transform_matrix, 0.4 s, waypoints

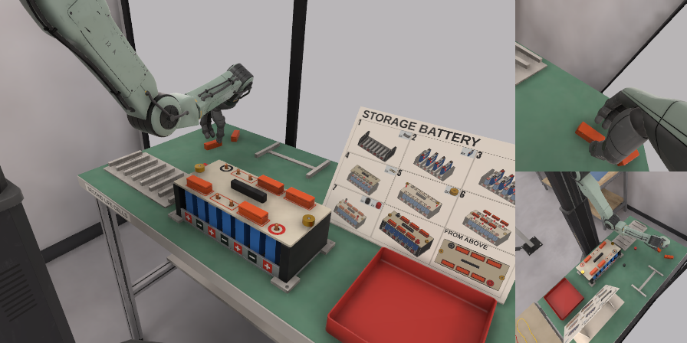R 640 154 903, 0 0 -100, 24 97 0, 35, tips 19 29 149, 31 84 150, 8 83 150, -13 48 80. Base. Camera -206 -645 1414, 71 51 -49, 59 -81 2
matrix: -0.972 0.235 -0.001 0.640 0.235 0.972 0.004 0.154 0.002 0.004 -1.000 0.903; gripper: 0.035; thumb: 0.019 0.029 0.149; index: 0.031 0.084 0.150; middle: 0.008 0.083 0.150; ring: -0.013 0.048 0.080
base: 0.000 0.000 0.000

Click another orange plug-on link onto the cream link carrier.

matrix: -0.969 0.249 0.001 0.633 0.249 0.969 0.005 0.155 0.000 0.005 -1.000 0.881; gripper: 0.021; thumb: 0.019 0.037 0.149; index: 0.031 0.075 0.150; middle: 0.008 0.076 0.150
